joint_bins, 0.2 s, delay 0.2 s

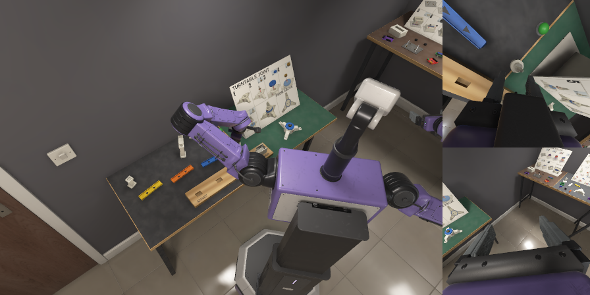R joints 151 115 76 144 45 102 -13, 400 -393 405, 87 -5 -50, 5 -98 19, 94. L joints 164 56 -6 135 66 51 -55, 407 338 94, 27 7 -96, 95 -18 26, 46. Torso joints 762. Base. Camera -487 266 1233, 58 10 -81, 17 -99 0

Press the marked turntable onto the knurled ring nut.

128 129 129 128 128 129 127 255 95 125 151 102 156 135 111 114 128 128 128 128
